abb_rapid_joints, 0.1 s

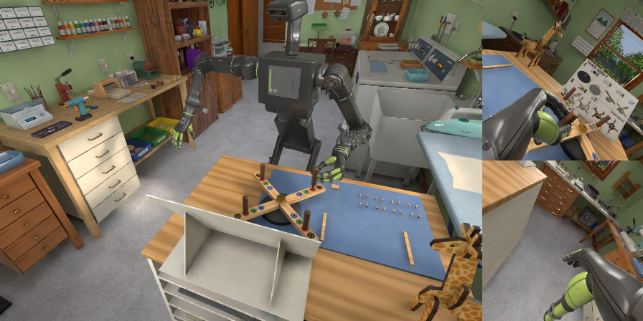R joints 63 91 -92 117 -134 34 -131, 395 -415 863, 0 0 -100, 100 0 0, 96, tips 15 -12 123, 21 106 124, 4 106 125, -13 107 122, -28 104 102. L joints -19 28 14 125 25 -30 88, 464 310 963, 73 -62 -27, -65 -76 0, 13, tips 15 -32 124, 24 -60 125, 6 -59 125, -10 -43 56, -22 -42 51. Torso joints 438. Base. Camera 1193 465 1503, -69 -46 -56, -54 84 -3
T_ROB_R: MoveAbsJ [63.0,91.3,-91.9,116.6,-133.7,34.4,-130.7], vmax, fine, tool0;
T_ROB_R: g_MoveTo 96.0;
T_ROB_R: Set_thumb [14.9,-12.1,123.1];
T_ROB_R: Set_index [21.1,105.7,124.2];
T_ROB_R: Set_middle [3.9,106.3,125.3];
T_ROB_R: Set_ring [-12.5,106.7,121.6];
T_ROB_R: Set_little [-28.1,104.4,102.2];
T_ROB_L: MoveAbsJ [-19.5,28.5,14.0,125.2,25.3,-30.3,87.8], vmax, fine, tool0;
T_ROB_L: g_MoveTo 12.9;
T_ROB_L: Set_thumb [14.8,-31.6,124.2];
T_ROB_L: Set_index [23.9,-59.5,125.3];
T_ROB_L: Set_middle [6.4,-59.4,125.2];
T_ROB_L: Set_ring [-9.9,-43.0,55.8];
T_ROB_L: Set_little [-21.9,-41.9,50.5];
Set_torso [438.3];
Set_base [0.0,0.0,0.0];

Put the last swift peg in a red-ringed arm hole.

T_ROB_R: Set_thumb [14.9,-12.0,123.1];
T_ROB_L: MoveAbsJ [-19.8,28.2,13.7,124.6,25.3,-29.3,87.5], vmax, fine, tool0;
T_ROB_L: g_MoveTo 0.2;
T_ROB_L: Set_thumb [15.9,-41.8,121.3];
T_ROB_L: Set_index [23.0,-54.4,123.8];
T_ROB_L: Set_middle [5.5,-54.8,123.5];
T_ROB_L: Set_ring [-10.0,-43.2,55.7];
T_ROB_L: Set_little [-21.5,-41.9,50.5];
